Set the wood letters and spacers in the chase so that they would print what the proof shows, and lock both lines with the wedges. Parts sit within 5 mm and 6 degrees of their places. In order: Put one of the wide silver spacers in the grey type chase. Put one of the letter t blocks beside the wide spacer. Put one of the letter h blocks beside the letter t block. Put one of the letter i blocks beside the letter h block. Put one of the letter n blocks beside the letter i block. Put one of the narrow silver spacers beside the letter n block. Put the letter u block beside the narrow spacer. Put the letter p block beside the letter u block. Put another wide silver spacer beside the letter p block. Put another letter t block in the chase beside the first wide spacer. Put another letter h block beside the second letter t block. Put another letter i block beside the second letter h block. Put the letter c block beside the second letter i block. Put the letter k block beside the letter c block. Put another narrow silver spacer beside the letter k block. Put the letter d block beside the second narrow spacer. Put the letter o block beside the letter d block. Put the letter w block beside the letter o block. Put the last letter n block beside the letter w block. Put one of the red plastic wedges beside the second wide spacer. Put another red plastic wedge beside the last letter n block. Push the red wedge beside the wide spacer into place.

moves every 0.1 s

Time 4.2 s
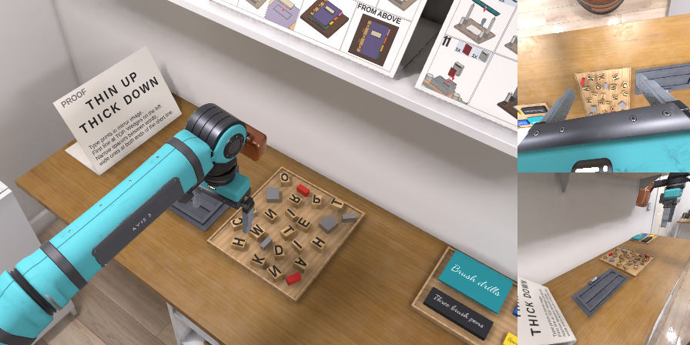C550 R480720407500600500414500551110

R499499499
B501504500
B504513500
B507527500
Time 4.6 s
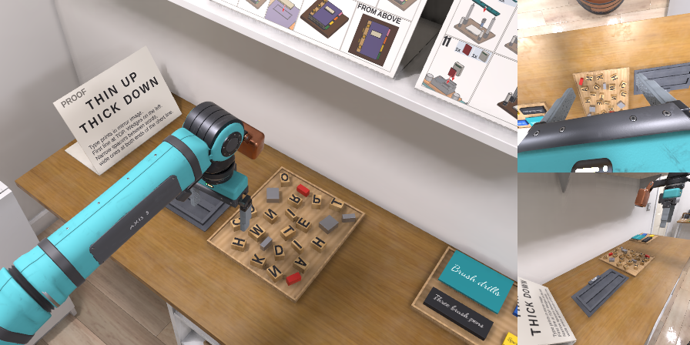C550 R478720409500600500414500551110

B510539500
B513549500
B515556500
B516559500
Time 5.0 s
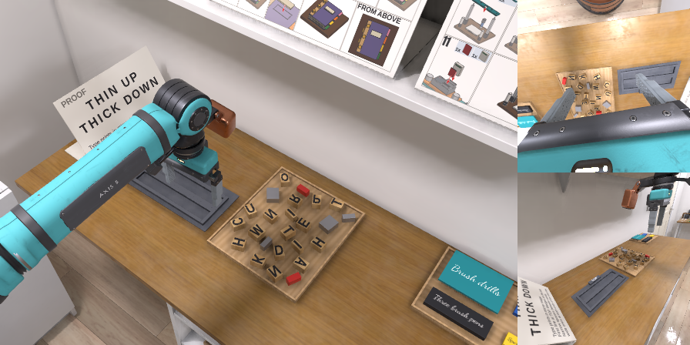C550 R462720426500600500414500551110

B516559500
B515557500
B514551500
B511542500
